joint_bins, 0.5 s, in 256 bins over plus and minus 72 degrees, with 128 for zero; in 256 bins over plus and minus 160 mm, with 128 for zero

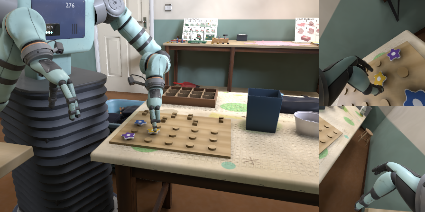R joints 23 15 -7 140 68 -149 82, 419 -197 170, 0 0 -100, 100 0 0, 81, tips 13 -10 103, 18 89 104, 3 89 105. L joints 32 40 -42 117 54 -77 41, 436 95 41, 0 0 -100, -75 66 0, 30, tips 12 -10 105, 13 -69 106, 6 -37 62. Torso joints 195. Base. Camera 936 -476 364, -61 73 -32, 77 64 0

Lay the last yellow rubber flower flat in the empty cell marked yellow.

128 128 128 128 128 128 128 255 128 128 128 128 128 128 128 128 128 126 127 127 124 124 133 125 97 128 128 128 128 128 128 128 128 128 128 128 128 128
